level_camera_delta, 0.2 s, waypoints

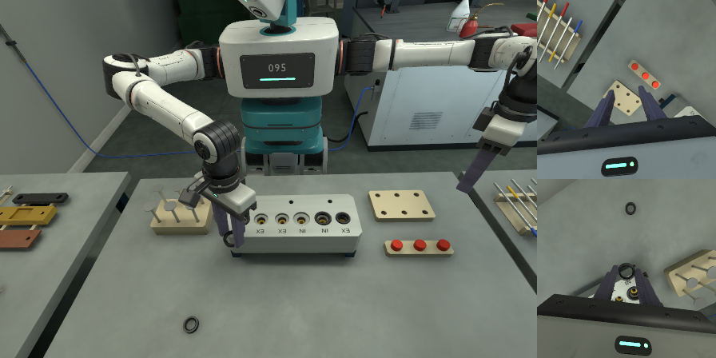R -122 511 329, -7 99 -8, -77 0 63, 40. L 425 437 408, 0 100 0, -69 0 -72, 55. Base. Camera 664, -5 71 71, 100 7 0

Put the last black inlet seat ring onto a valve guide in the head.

R550498519500506500490 L500500500500500500500 B500500500
